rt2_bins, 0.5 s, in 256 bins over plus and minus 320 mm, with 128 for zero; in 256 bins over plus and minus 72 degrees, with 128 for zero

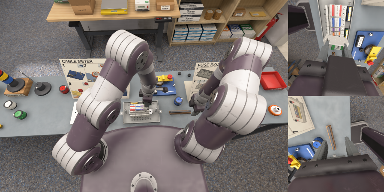R 286 -328 135, 0 0 -100, -100 3 0, 55. L 343 -55 176, 0 1 -100, 98 -20 0, 44. Base. Camera 6 -8 902, 46 -4 -89, -8 -100 0

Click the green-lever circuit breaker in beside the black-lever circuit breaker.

0 128 128 128 128 128 128 105 126 116 103 128 128 142 162 128 128 128
